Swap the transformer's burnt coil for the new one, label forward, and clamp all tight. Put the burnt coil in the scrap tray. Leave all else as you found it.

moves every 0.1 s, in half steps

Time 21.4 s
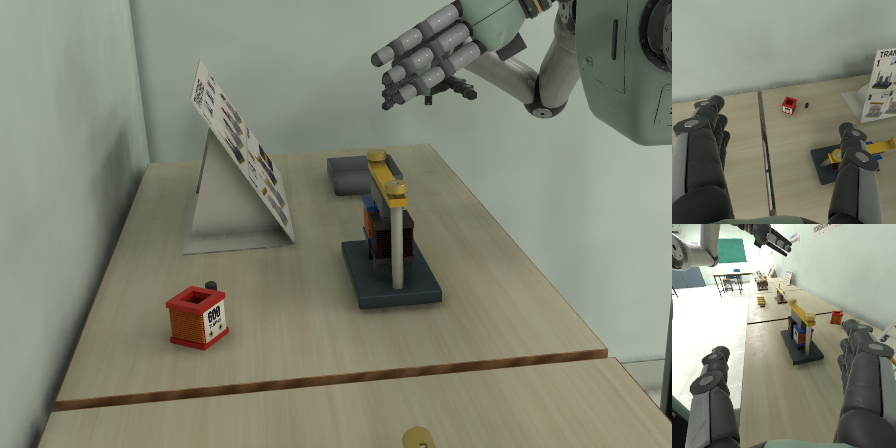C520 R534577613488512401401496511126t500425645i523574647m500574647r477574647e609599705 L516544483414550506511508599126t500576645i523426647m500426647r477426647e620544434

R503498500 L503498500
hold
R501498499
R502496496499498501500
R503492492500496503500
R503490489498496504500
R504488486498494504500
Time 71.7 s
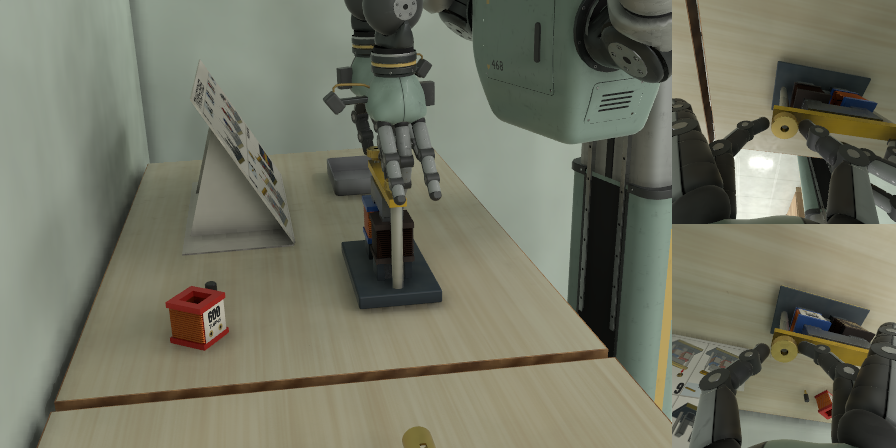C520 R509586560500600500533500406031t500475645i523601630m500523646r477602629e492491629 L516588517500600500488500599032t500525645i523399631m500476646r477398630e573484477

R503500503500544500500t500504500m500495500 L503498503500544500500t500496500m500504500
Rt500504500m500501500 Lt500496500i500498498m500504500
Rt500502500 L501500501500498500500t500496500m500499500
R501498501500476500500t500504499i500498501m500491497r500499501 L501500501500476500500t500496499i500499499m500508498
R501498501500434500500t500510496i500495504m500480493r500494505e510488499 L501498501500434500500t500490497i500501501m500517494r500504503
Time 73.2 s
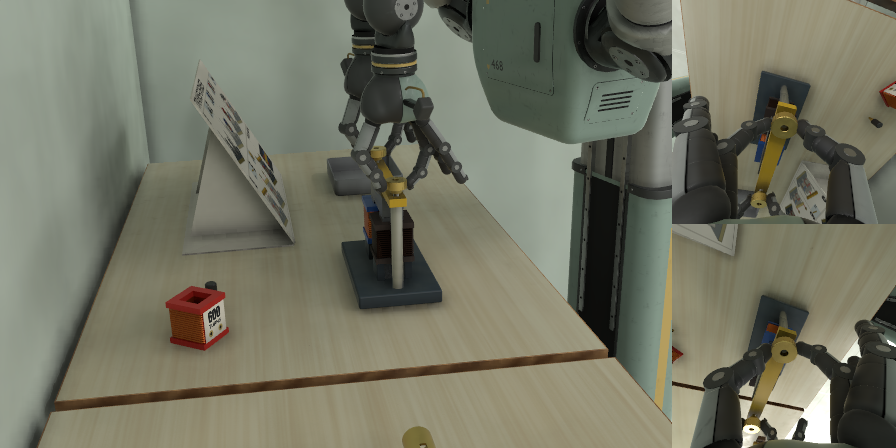C520 R509586560500600500586500551023t500479644i523584642m500520646r477584642e499482629 L516588517499600501405500469024t500522644i523412641m500480646r477413641e571491471

R501498504499392499500e518484500 L503496500499390499500i500501500r500505502
R501498504499392499500 L503498500500392500500
R501498504497390500500 L504496502500392500500i500504502r500505502e497510494
R501498504497388500500 L506498500501390499500i500505503r500504502
R501498504499390499500e522482494 L504498502500390497500e493508495
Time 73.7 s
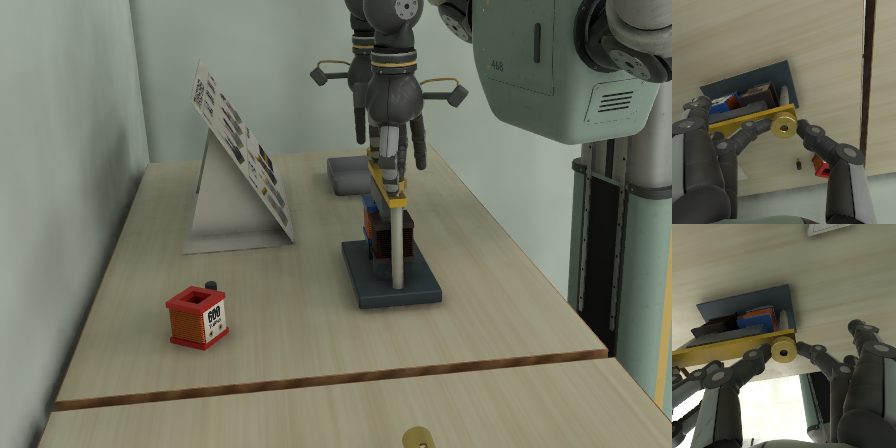C520 R509586560500600500490500599023t500479644i523578645m500519646r477580644e504478629 L515588517499600500488500401024t500522644i523416642m500480646r477420644e570494470

R501498504500392500500 L504496502500390497500i500504502
R501498501497390500500 L504498502500390500500e495508497
R501500501499392499500 L504498502500392500500e503492506
R501498504499390499500 L503498503501390499500e502488509
R503498503499390499500 L503498503501390499500t500486495i500501500m500522491
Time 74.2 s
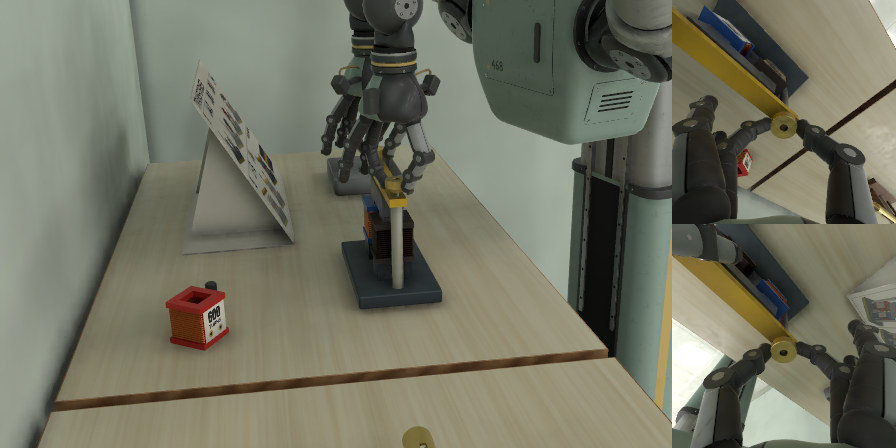C520 R509586560500600500415500552023t500478644i523578645m500519646r477580644e510473627 L515588517500600500572500430024t500521644i523420644m500480646r477422645e570494470

R503498503497412500500 L503498503500412500500
R501498501499452501500 L503498503500452500500i500502500
R501498504500486500500
Lt500488496i500501501m500519493
Lt500490497m500516494
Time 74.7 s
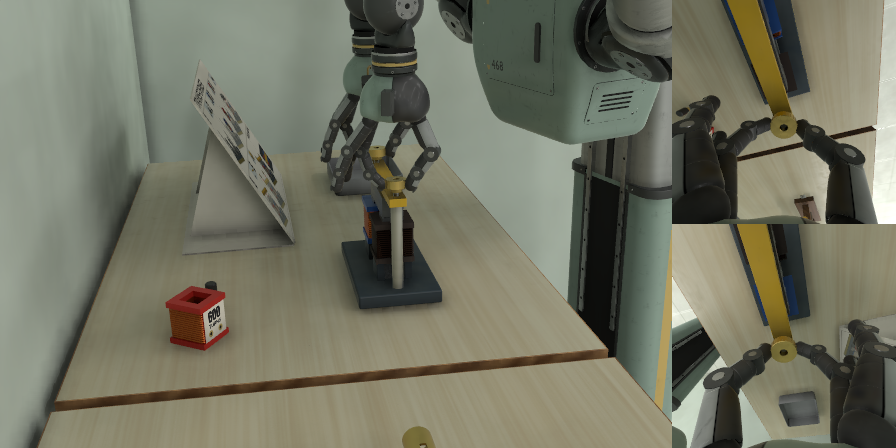C520 R509586560500600500400500504023t500478644i523578645m500519646r477580644e512472627 L516588517500600500597500475024t500521644i523422645m500480646r477422645e570495469

Lr500501500
R503496503 L503496503t500495499i500501500m500509498
L503494503t500494498m500511497
R500494503t500515494i500500501m500477491r500499500 Lt500495498m500510497
R500494503 L501494504r500499500
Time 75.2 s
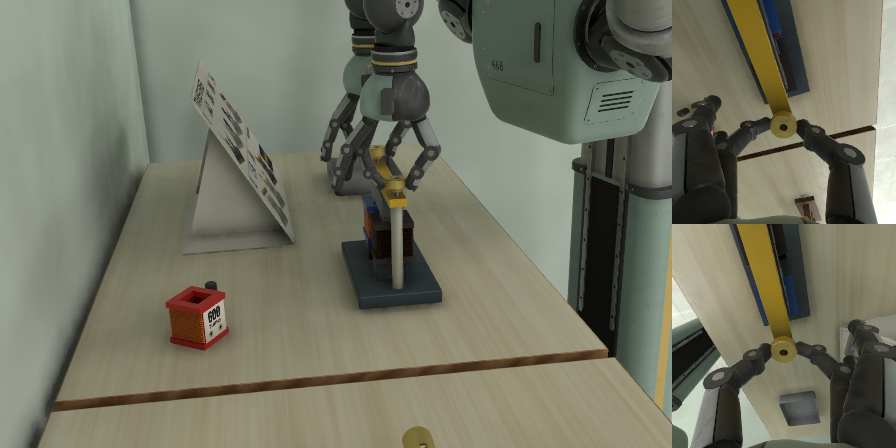C520 R509586560500600500400500504023t500478644i523578645m500519646r477580645e512472627 L516587517500600500597500474025t500522644i523423645m500479646r477423645e570495469

R503494503 L501492504
R503492503i500499500r500498500 L503490503
R503488503 L503488503
R501488501 L503488503
R500486503 L503486503
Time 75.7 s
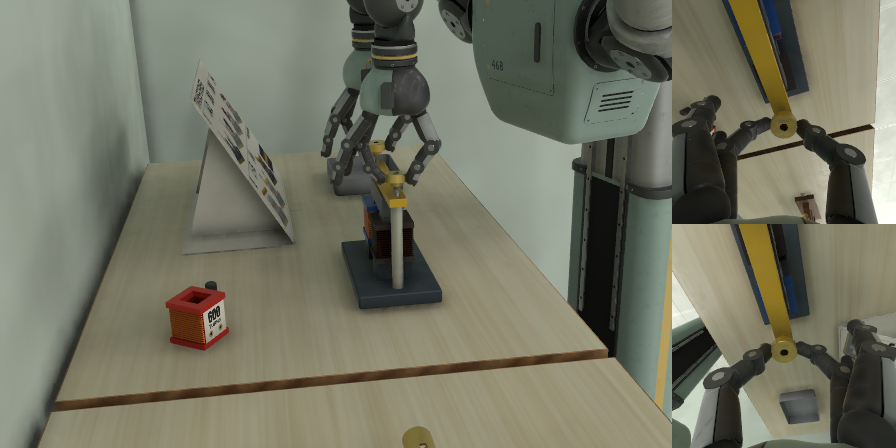C520 R509584560500600500400500504023t500479644i523577645m500520646r477577645e513471628 L516585517500600500597500474025t500522644i523423645m500479646r477422645e570494469

R501486504 L503486503
R503490503 L501488501e501490507
hold
R501498501
hold
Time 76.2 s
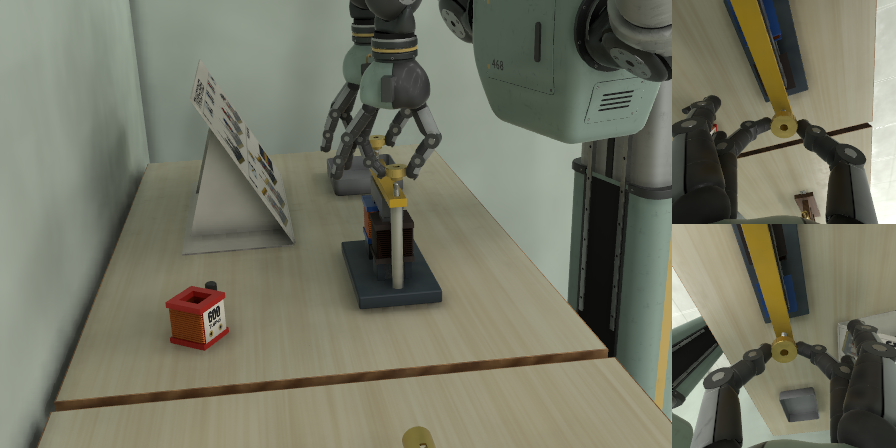C520 R509582560500600500400500504023t500479644i523577645m500520646r477577645e513470629 L516583517500600500597500474025t500522644i523423645m500479646r477422645e571493470

Lt500492498m500513496
R501492501 L503492503t500490497i500499500m500516494
R503482503 L503484503t500488496m500518493e505486509
R496470498500502500500e497502511 L499472499500498500500t500487496m500520492e512472516
R485460495500504500500e494504511 L492460491500496500500t500486495m500522491e516470518
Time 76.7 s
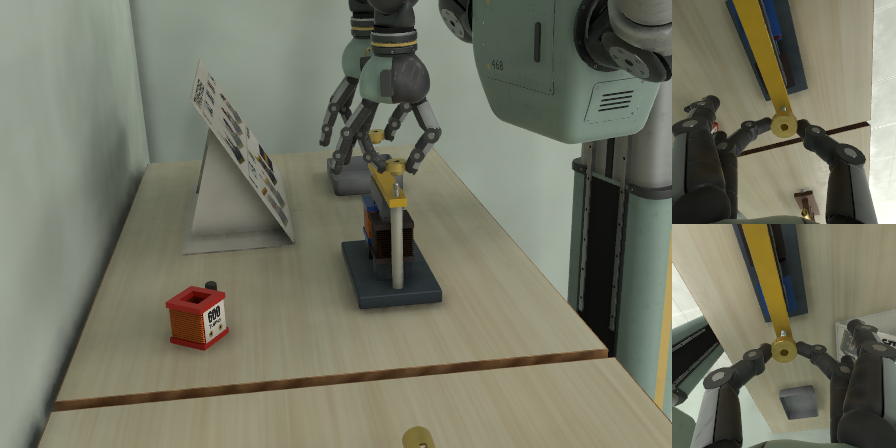C520 R509580560500600500400500504023t500479644i523577645m500520646r477577645e514470630 L516581517500600500597500475024t500522644i523422645m500480646r477422645e573490471

R465460488500506500500 L479458476500494500500
R445466477500508500500 L467466460500492500500t500485495i500501500m500523491
R432488469500510500500 L460492450500490500500
R428516468500510500500 L458522447500490500500
R431546471500510500500 L460554452500488500500e471528491
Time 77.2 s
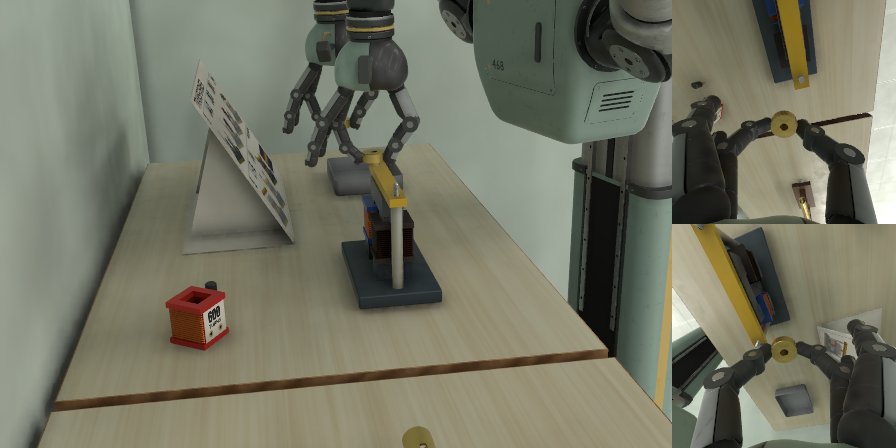C520 R494574553501600500401501512023t500479644i523577645m500520646r477577645e511472626 L507576506500600501598500482023t500521644i523423645m500480646r477422645e573489472

R445572477499510501500 L470578463499488501500e468536488
R458590483500510503500 L479592473499490501500e464552481
R465600488500510503500 L481600479499490501500
R467608487499510501500e443576460 L481604479500488500500
R467610487497510500500e441586464 L483604478500488500500
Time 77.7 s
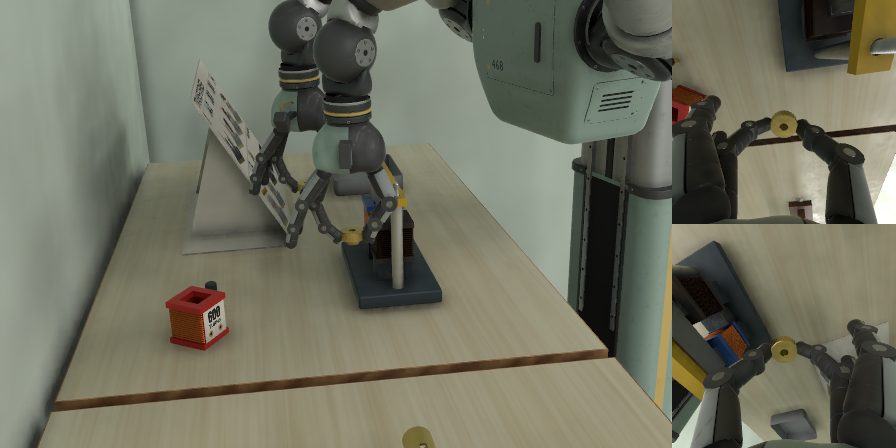C520 R482595548501600501402500521023t500479644i523577645m500520646r477577645e499487613 L500599498500600500600500492023t500521644i523423645m500480646r477422645e563503468

R469606490499510501500e446590470 L483598481500490503500e468566485
R475598490499508501500e455588473 L487592485500492503500e473570484
R483580493499506501500e469572477 L491576490500494503500e477568486
R490562498499504501500 L495558494e484556491
R497542500 L499540499499498501500
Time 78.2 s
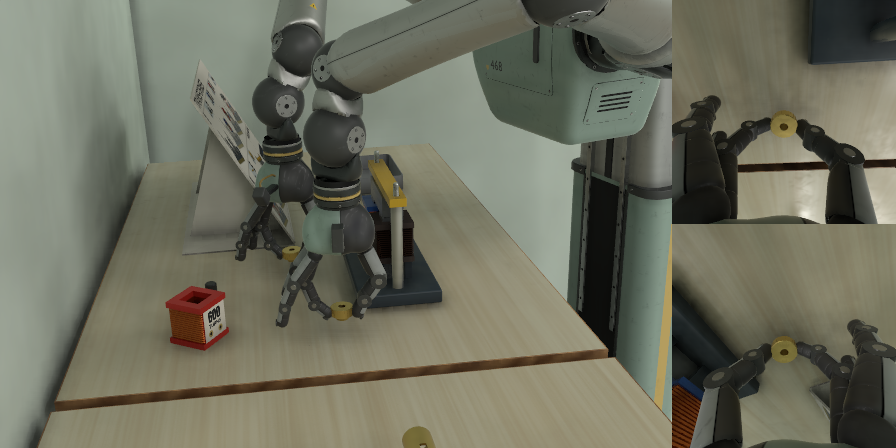C520 R475623545501600500404501528023t500479644i523577645m500520646r477577645e489507607 L496625492500600500600500499023t500521644i523423645m500480646r477422645e557519464

R501526501e489530494 L501524501
R501514504e487526501 L500512503
R500506503e490520501 L501508501
R501502501e494514500
Rt500514495m500478491 Lt500486495m500522491
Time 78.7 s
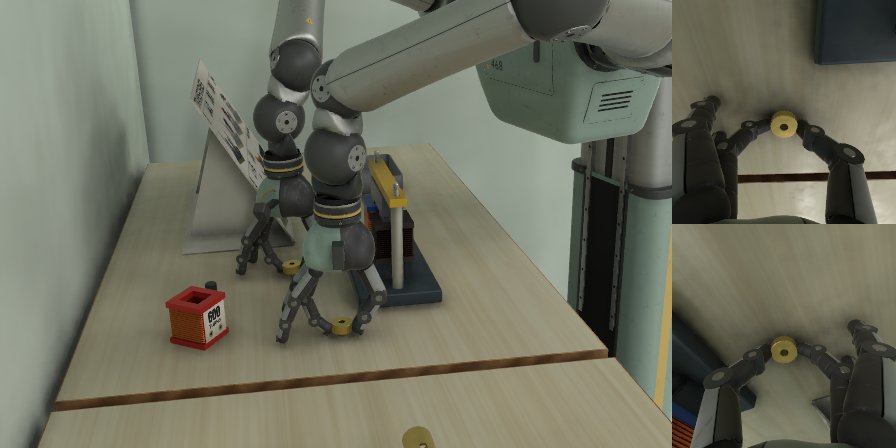C520 R474628545501600500404501528023t500479644i523577645m500520646r477577645e487512607 L496629492500600500600500500023t500521644i523423645m500480646r477422645e556522464

R501500501500502500500t500507498m500489497 L503500503t500493498m500511497
Rt500499500m500499500 L503500503500502500500t500501500m500501500
Rm500501500 Lm500499500
L501500501500500500500t500501500
R501496501t500499500m500501500 L501496501500498500500t500501500
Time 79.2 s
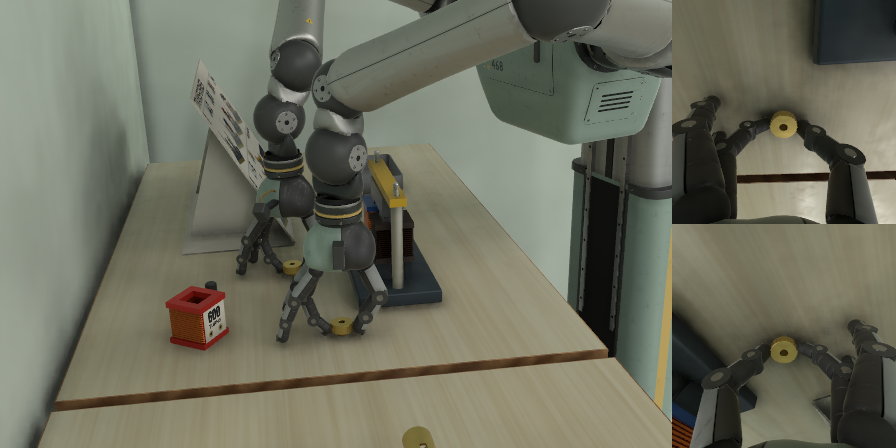C520 R475628545501600500404501529027t500477644i523577645m500521646r477577645e487512607 L496629492499600500600501499027t500522644i523423645m500478646r477422645e556522464

R500488503t500499500i500503499m500502500r500503499 L501488501t500502500m500499500
R500470503t500494500i500506497m500506500r500506497 L503470503t500506500i500497499m500495500r500497499
R503450503t500492500i500515492m500507500r500512494 L503450503t500509500i500487493m500493500r500487493
R503444503i500516491r500514492 L501444504500500500500t500506500i500486492r500482489
R503454503t500497500i500516490m500503500r500516490 L501452504i500486492m500497500r500483489
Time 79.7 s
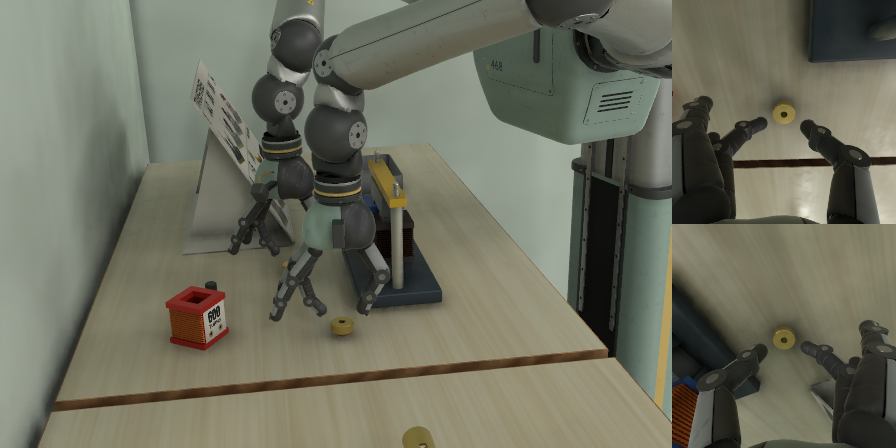C520 R474620545500600500404500529038t500472645i523587640m500527647r477585641e488507609 L496622492499600500600501500038t500528644i523416642m500473646r477415642e559518464

R501470501i500511492 L501468501i500488492r500487491
Rr500508494 Li500490493r500492494
R500496503i500504496r500506495 Li500492494r500495496
hold
L501498504
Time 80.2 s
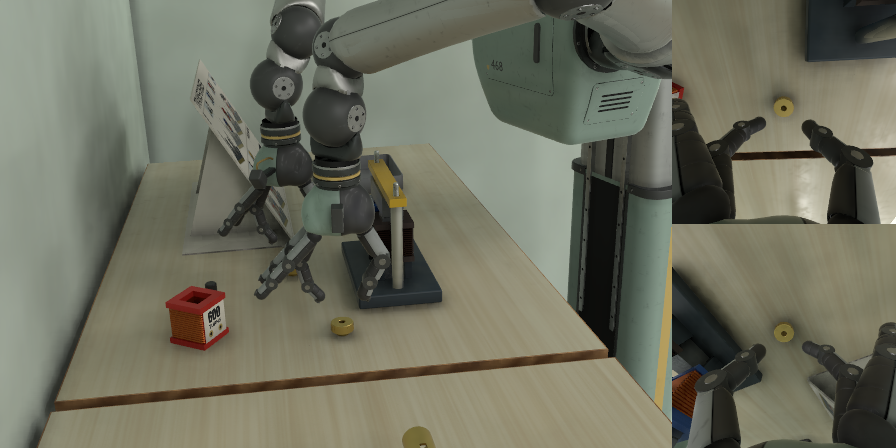C520 R474615545501600500404501529042t500470645i523601630m500529647r477601630e489505610 L496617492500600500600500500041t500530644i523398630m500471646r477398630e559516464

Li500499499
hold
L501496504
hold
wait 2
Rt500497501i500499501m500503501r500499501
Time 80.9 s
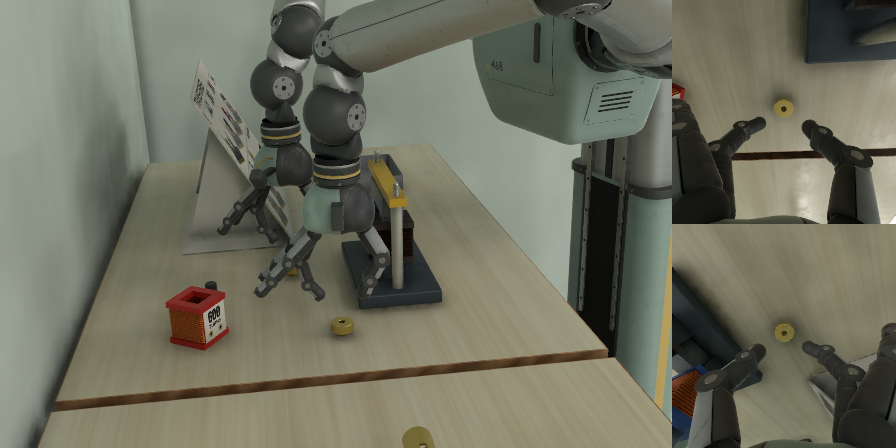C520 R474615545501600500404501529042t500470645i523602629m500529647r477602629e489505610 L496617493500600500600500500041t500530644i523399630m500471646r477398630e559516464

Rt500485504i500492507m500514503r500492507
Rt500472504i500482513m500525503r500482513
Rt500462501i500475515m500537500r500475515
Rt500466497i500479512m500529498r500479512
Ri500487506m500521496r500487506
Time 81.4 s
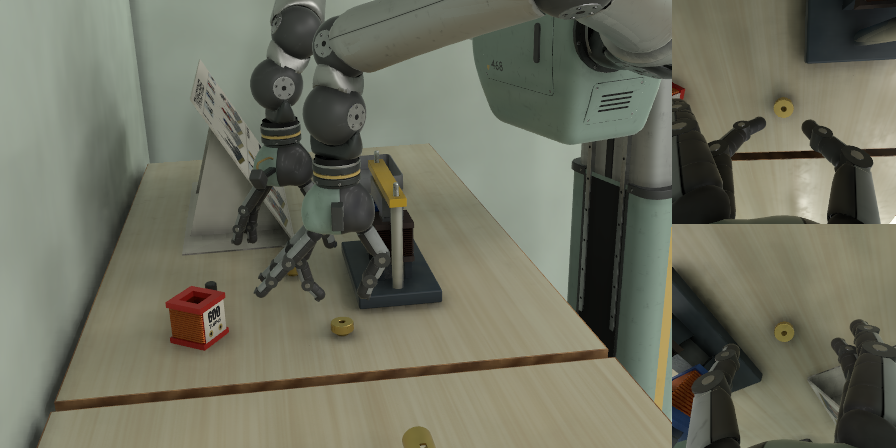C520 R474615545501600500404501529117t500432648i523578645m500567649r477578645e489505610 L496617493500600500600500500041t500530644i523399630m500471646r477398630e559516464

Rt500488496
hold
hold
R503496503500498500500 L500494497500498500500
R504490502t500500499m500499500 L499484493500494503500e507490499
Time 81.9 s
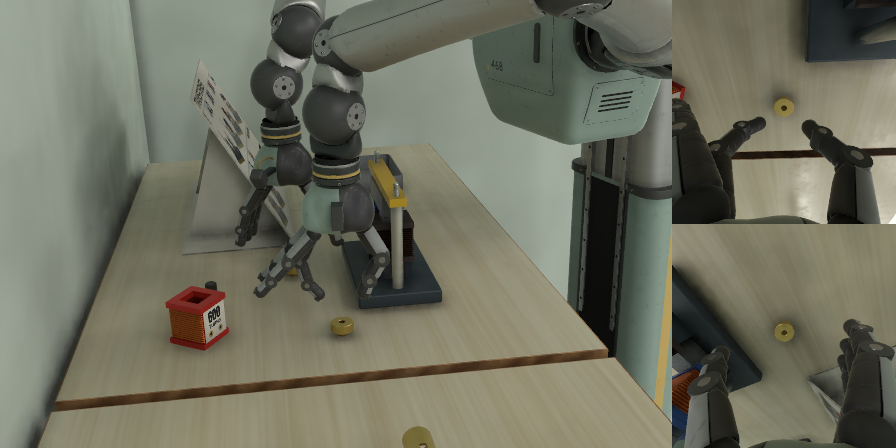C520 R475615545501600500404501528126t500425645i523574647m500573647r477574647e489504610 L496616492499600500600501501041t500530644i523399630m500471646r477398630e559516464

R508480500499496501500t500504500i500496500m500496500r500496500 L497466479501486507500e522486491
R514468501499494501500t500508500i500493500m500493500r500493500 L495446464502476511500e539484481
R518458500499492501500t500510500i500490500m500490500r500490500 L494428449503468516500e552484477
R523454498501490501500t500511500i500490500m500490500r500490500 L491414439503462519500e559484476
R523450498501490501500t500509500i500490500m500489500r500490500 L491408433505458520500e561486478
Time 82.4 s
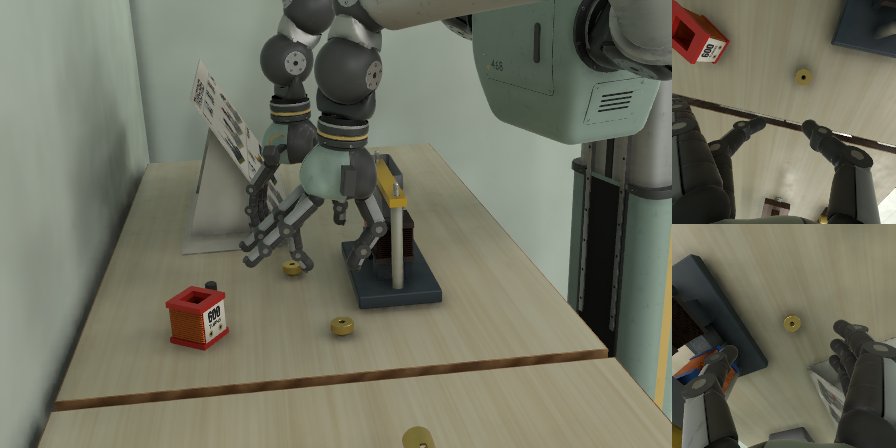C520 R479605544499600500402499522107t500437645i523562647m500561647r477562647e492498611 L494599479486599501595514528041t500530644i523399630m500471646r477398630e572511459

R523450498500490500500t500507500i500489500m500489500r500490500 L488406433507458520500e556488482
R523450501499490501500t500506500i500489500m500489500r500489500 L488406433507458520500e552490486
R521450500499490501500t500506500i500489500m500489500r500489500 L488406433510458520500e546490491
R521450500500490500500t500507500i500489500m500489500r500489500 L490408434510460520500
R521450500500490500500t500508500i500489500m500488500r500489500 L490408431512460519500
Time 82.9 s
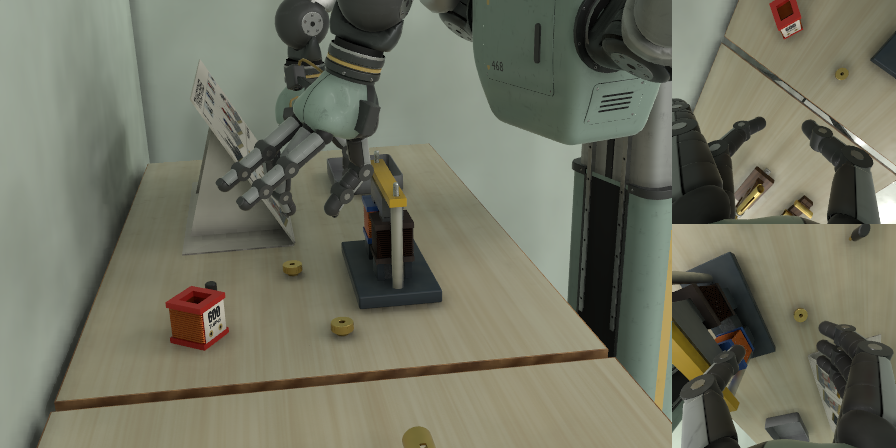C520 R485592543499600499401499512082t500445645i523546647m500544647r477546647e497490614 L490574460467594500573526563041t500530644i523399630m500471646r477398630e587509455

R523448498499490501500t500509500i500489500m500488500r500489500 L487416428513460521500
R523450498499490501500t500509500i500488500m500488500r500489500 L487432423516460521500
R524454500501490501500t500510500i500490500m500495500r500490500 L485452414516462521500
R524456500501492501500t500510500i500495500m500495500r500495500 L481472404519462521500e509514492
R527464497500492500500t500510500i500496500r500496500 L479486395520464522500e503518492
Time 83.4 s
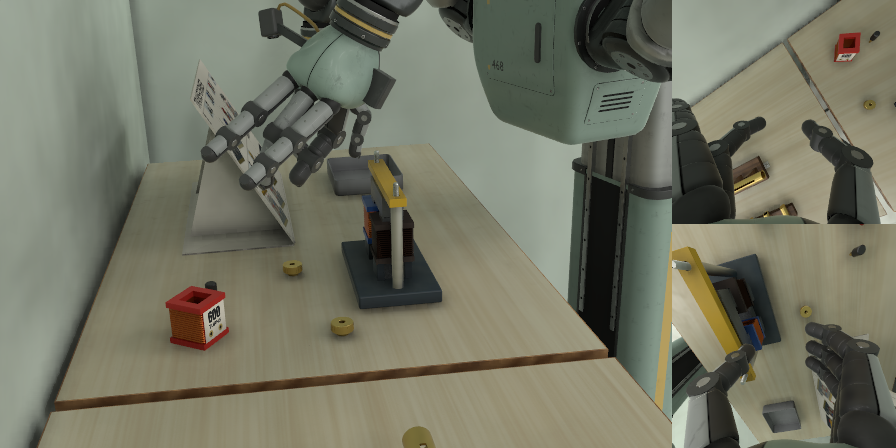C520 R490580542497600499400497504059t500456645i523533647m500533647r477533647e503483616 L486561438451587500543524587041t500530644i523399630m500471646r477398630e593511453

R534474496500490500500t500510500 L479494393520464522500e498522491
R543482497500490500500t500501499r500497499 L479498390523464523500
R548490497499490501500t500506499i500495499m500495499r500495499 L479498390524466521500
R551496497499490501500t500502500i500500499m500499500r500499500 L480498394524468521500
R551500494500490500500t500502500i500500499m500499500 L481498407520472520500
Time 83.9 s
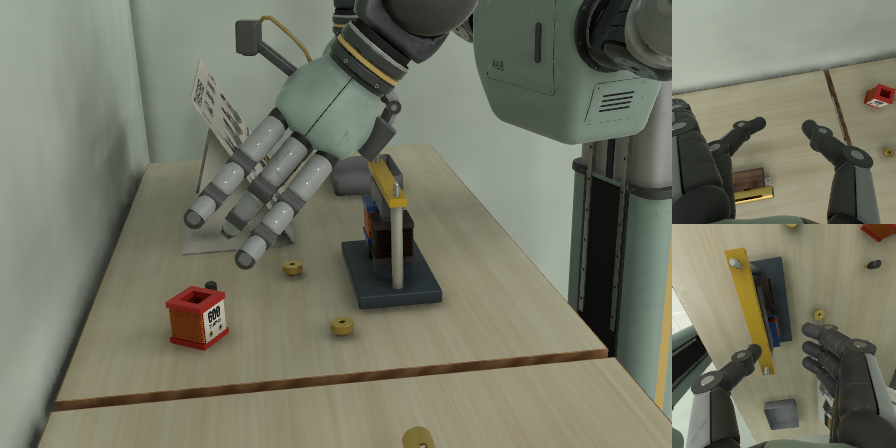C520 R501576540496600498400496495047t500465645i523529646m500529646r477529646e507479616 L480560408435576499510509599041t500530644i523399630m500471646r477398630e589517451

R548500494500492500500t500508499i500498500m500498500r500498500 L487498428516478515500e450526504
R543500497500492500500t500503500i500501500m500501500r500501500 L490498453512484511500e452524506
R533498500500494500500 L495500480505492506500e467514505
R523498501500496500500 L500496497
R513498502 L503496503
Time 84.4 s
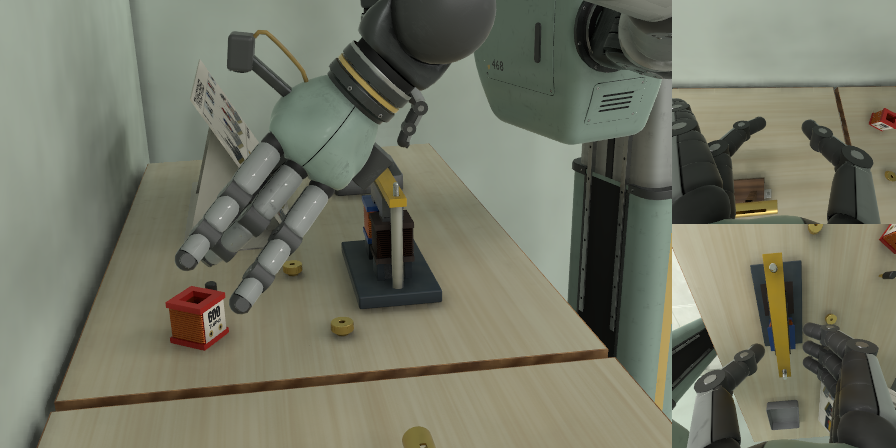C520 R511577539496600498401496489044t500468645i523530646m500530647r477530647e509478614 L477561396429571498497500600041t500530644i523399630m500471646r477398630e581521452

R505498503
hold
hold
hold
R503500503
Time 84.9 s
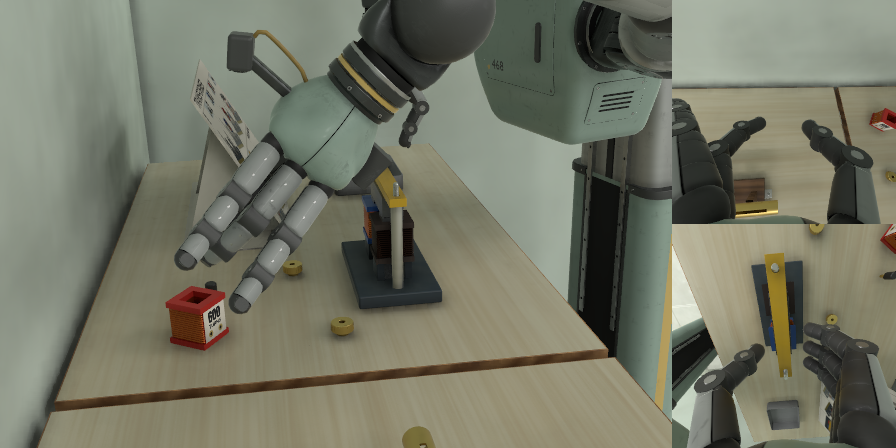C520 R512577539496600498401496489044t500468645i523530646m500530647r477530647e509478614 L477561396429571498497500600041t500530644i523399630m500471646r477398630e581521452

R503510503
R503526503
R503544503
R503554503
R503548503
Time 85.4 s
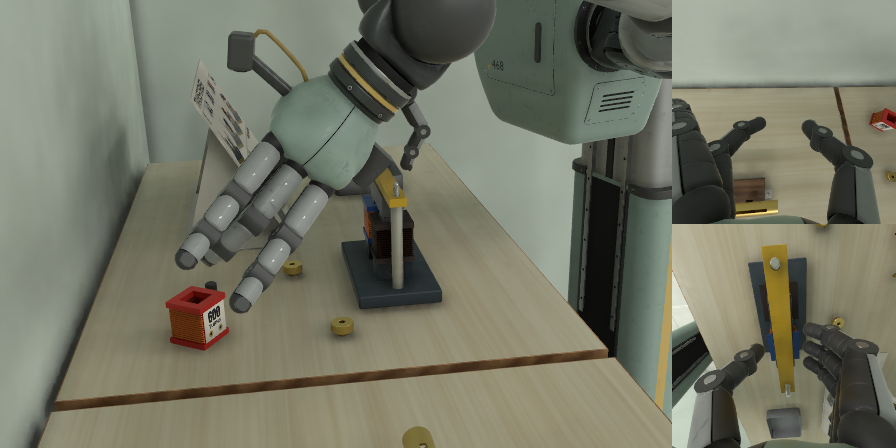C520 R512587539496600498401496489044t500468645i523530646m500530647r477530647e506482611 L477561396429571498497500600041t500530644i523399630m500471646r477398630e581521452

R500538503
R501524504
R503510503499500501500t500502500i500499500m500498500r500498500
Rt500505500i500495500m500495500r500495500
Rt500508500i500492500m500491500r500491500
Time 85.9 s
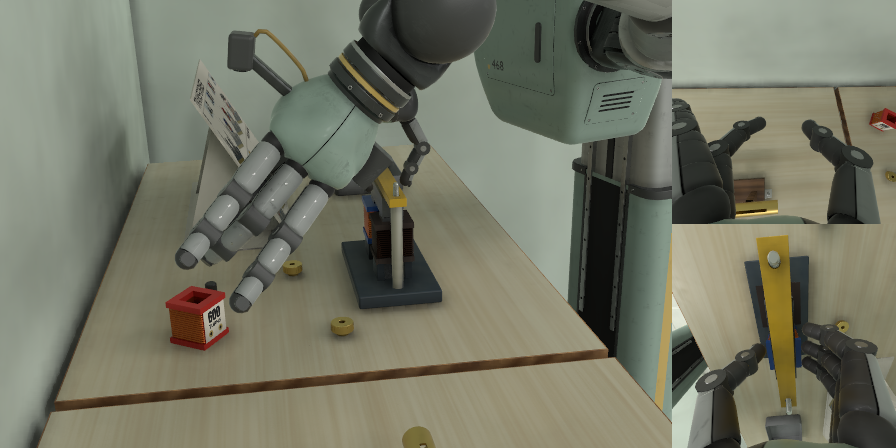C520 R512591539496600498401496489039t500470645i523528646m500527647r477527647e504485609 L477561396429571498497500600041t500530644i523399630m500471646r477398630e581521452

Rt500511500i500490500m500489500r500489500
Rt500512500i500489500m500489500r500489500
Rt500503499i500499500m500499499r500498499
Rt500509497i500496499m500496498r500496498
Rt500515494i500494498m500493497r500493497
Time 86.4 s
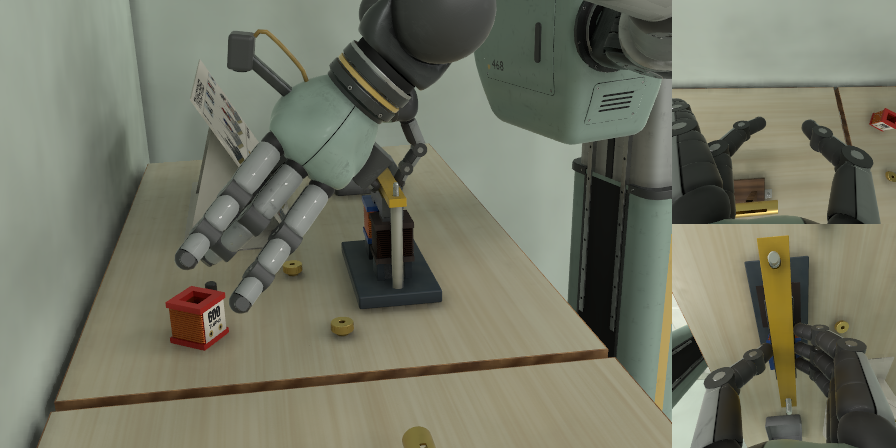C520 R512591539496600498401496489021t500480644i523519646m500519646r477519646e504485609 L477561396429571498497500600041t500530644i523399630m500471646r477398630e581521452

Rt500518493i500491497m500490497r500490497
R500492503
R500484503m500490497r500490497
R500464503
R501446504i500492498
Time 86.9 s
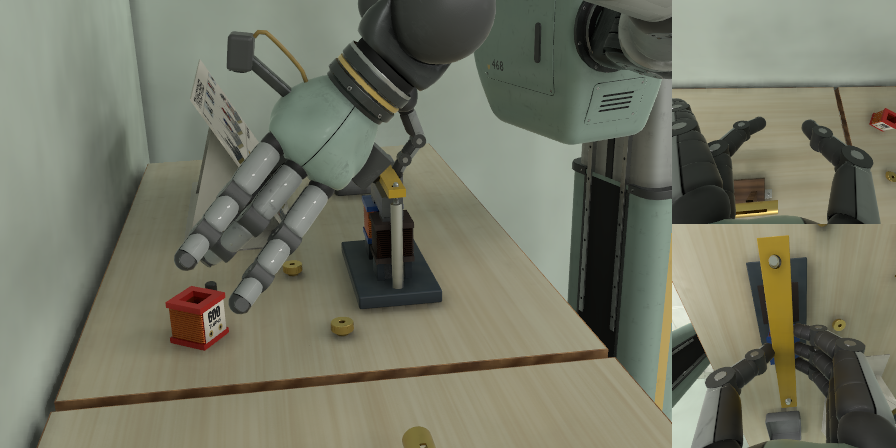C520 R512588539496600498401496488019t500481644i523518646m500518646r477518646e505483610 L477561396429571498497500600041t500530644i523399630m500471646r477398630e581521452

R501444504
R501456501
R501474501
hold
hold
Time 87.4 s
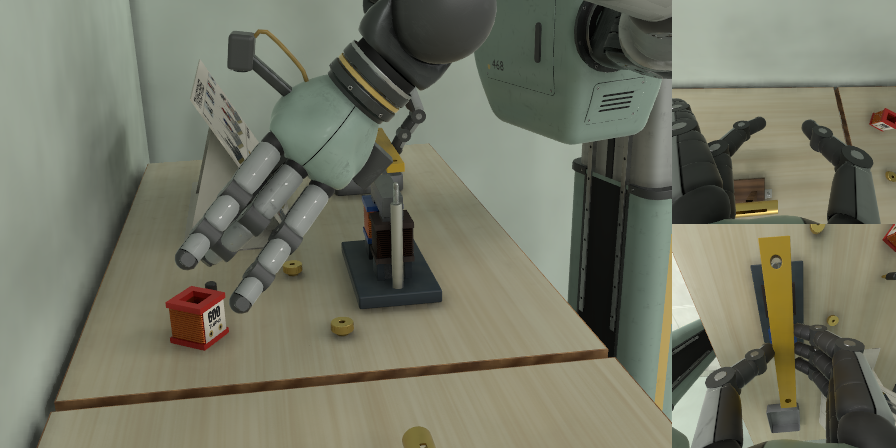C520 R512579539496600498401496489019t500481644i523518646m500518646r477517646e508479613 L477561396429571498497500600041t500530644i523399630m500471646r477398630e581521452

hold
R514498509
R529498517
R548500527
R566504535500498500500e507492507
R574522538e504498499
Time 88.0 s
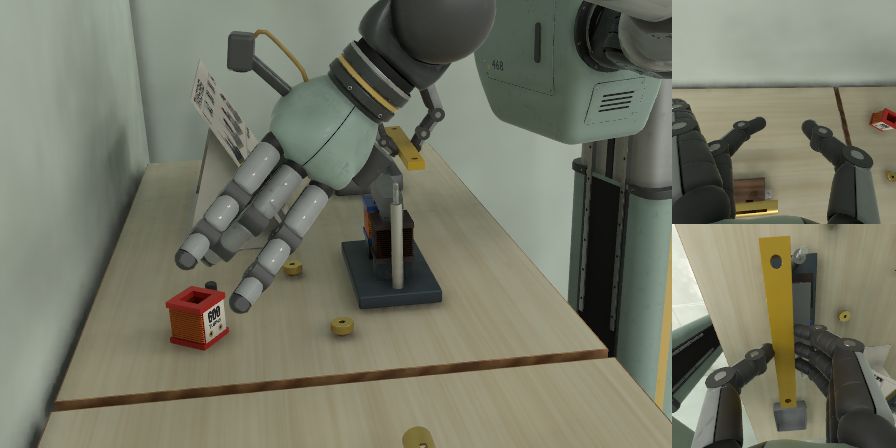C520 R521580543496600498401496488019t500481644i523518646m500518646r477517646e508478615 L477561396429571498497500600041t500530644i523399630m500471646r477398630e581521452

R572542538
R562570533
R550590525500498500500
R543604524
R541610522
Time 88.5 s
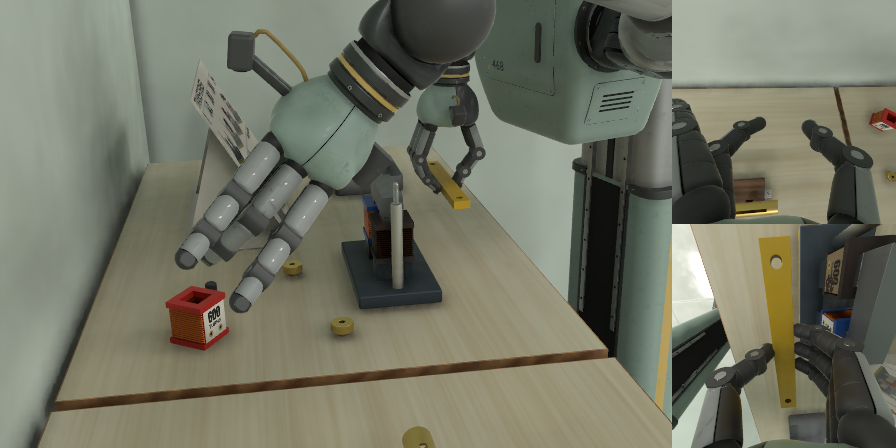C520 R536600551496600498401495487019t500481644i523518646m500518646r477517646e506486605 L477561396429571498497500600041t500530644i523399630m500471646r477398630e581521452

R537606521e494558430
R533596519e501558435
R523578514e500552449
R514562509e498544462
R507540505
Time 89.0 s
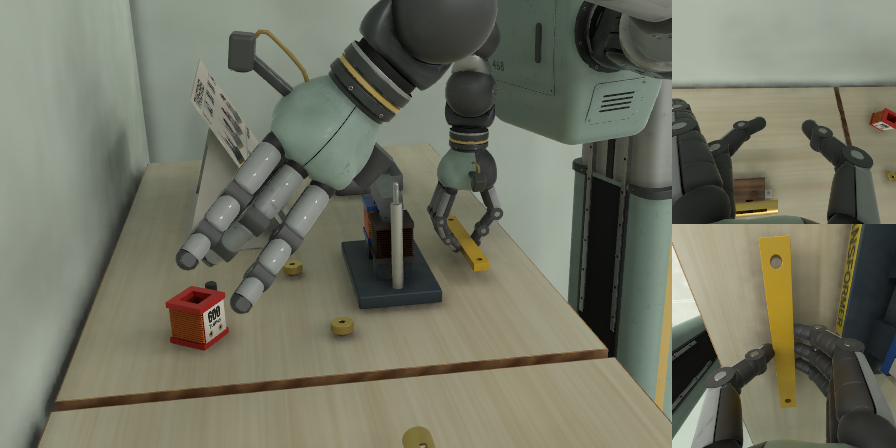C520 R543625554496600498401495487019t500481644i523518646m500518646r477517646e505500589 L477561396429571498497500600041t500530644i523399630m500471646r477398630e581521452

R504524504
R501512504500498500500
R501506501
hold
R500504503t500511496i500493498m500492498r500493498
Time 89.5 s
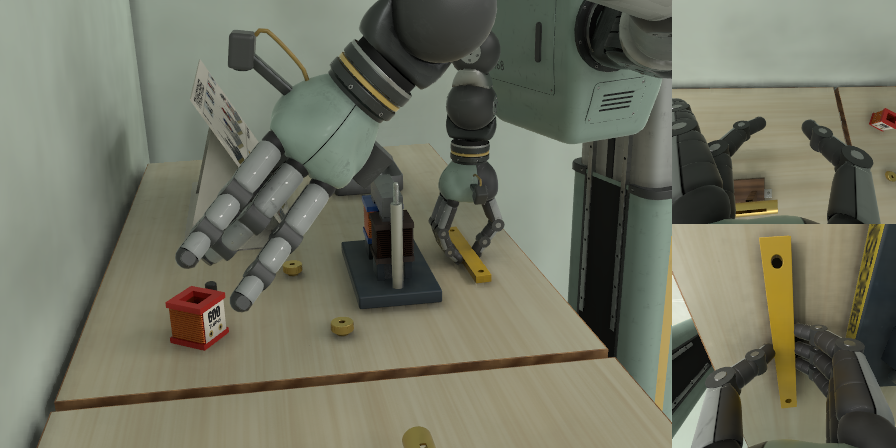C520 R544628554496600498401496486019t500482644i523518646m500518646r477518646e505503588 L477560396429571498497500600041t500530644i523399630m500471646r477398630e581521452

R500504503500502500500t500504499i500497499m500497499r500497499
Rt500499500i500500499m500500499r500500499 L501498504
Ri500501500m500501500r500500499
Rt500499501r500501500
R501502501499498501500t500498501i500501500m500501500
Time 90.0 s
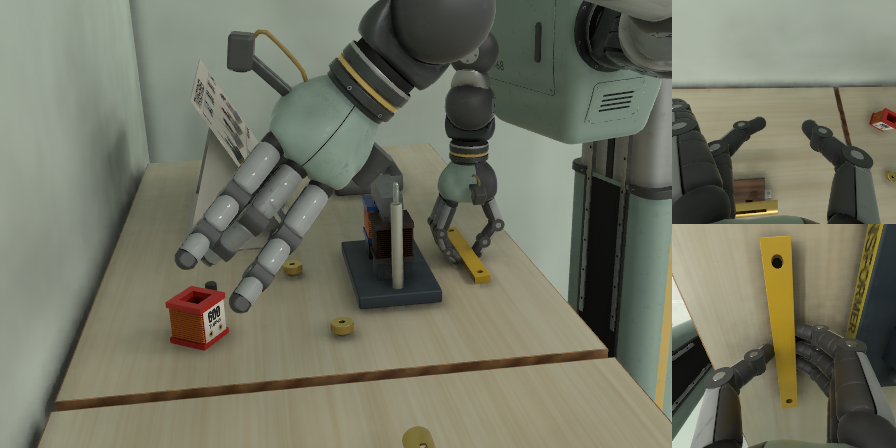C520 R544628554497600498401496487021t500481643i523520646m500520646r477520646e505503588 L477561396429571498497500600041t500530644i523399630m500471646r477398630e581521452

Rt500496501i500503500m500503500r500502500
Rt500490501i500507500m500507500r500507500
Rt500484501i500510500m500511500r500512500
Rt500481501i500508500m500508500r500513500
Rt500482502
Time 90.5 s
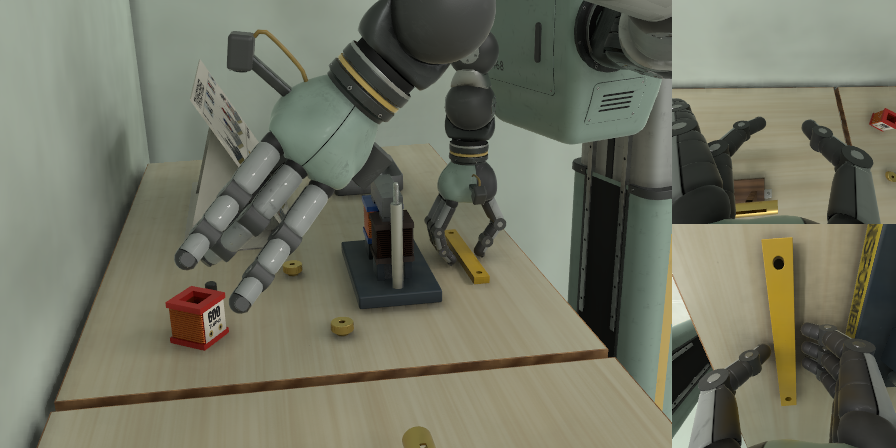C520 R544628554496600498401496486038t500473643i523529647m500529646r477530646e505503588 L477561396429571498497500600041t500530644i523399630m500471646r477398630e581521452

Rt500484502m500501500r500502500
R503496506t500487502r500498500
R501484504
R497462500499500501500t500495501
R492438497496500501500t500502500i500503500m500504500r500502500
